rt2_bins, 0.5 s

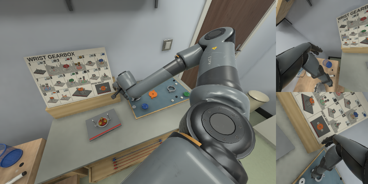R 532 -242 147, 7 -22 -97, 100 7 5, 96, tips 17 -13 122, 29 106 123, 6 107 125, -13 40 67. L 479 218 432, 0 0 -100, -92 -39 0, 96, tips 17 13 122, 29 -106 123, 6 -107 125, -18 -107 121. Base. Head -38 45. Camera 113 -51 602, 55 -44 -71, -62 -78 0

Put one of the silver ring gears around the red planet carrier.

0 178 52 114 147 132 127 0 128 128 128 128 128 128 128 128 128 128 128 128 128 128 128 128 128 128 0 128 128 128 128 128 128 128 128 128 128 128 128 128 128 128 128 128
